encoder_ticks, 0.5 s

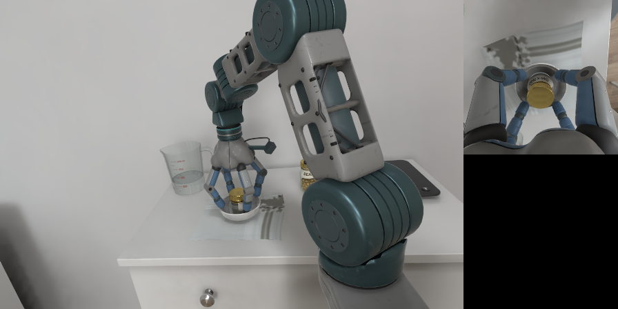R joints 38 -28 16 106 0 59 -85, 555 -162 56, 0 0 -100, 26 97 0, 78, tips 0 -49 157, 48 0 157, 0 48 157, -49 0 157. Torso joints 530. Camera 5 216 418, 77 -53 -35, -60 -79 -13
2475,1730,2225,3249,2045,2719,1086,78,0,-49,157,48,0,157,0,48,157,-49,0,157,530

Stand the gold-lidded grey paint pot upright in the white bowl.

2470,1738,2189,3210,2045,2793,1084,79,0,-49,157,50,0,157,0,49,157,-49,0,157,530
